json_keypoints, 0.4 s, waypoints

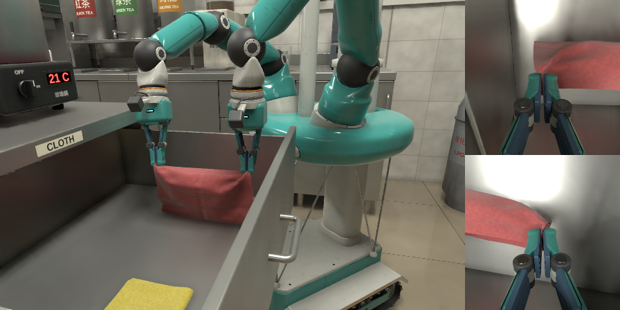R 611 128 751, 10 24 -97, 83 -56 -6, 1. L 463 283 755, 0 0 -100, 70 -71 0, 2. Camera 781 811 990, -45 -83 -32, -88 48 -3
{"right": {"points": [599.1, 98.9, 866.7, 601.8, 134.0, 751.5, 619.5, 122.0, 750.3]}, "left": {"points": [462.9, 283.7, 875.1, 470.3, 275.6, 755.1, 454.8, 291.2, 755.1]}}

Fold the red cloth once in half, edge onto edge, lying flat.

{"right": {"points": [612.0, 103.9, 840.4, 617.8, 147.1, 728.1, 634.4, 136.0, 726.5]}, "left": {"points": [477.3, 298.6, 850.1, 484.3, 291.7, 730.1, 470.2, 306.0, 730.1]}}
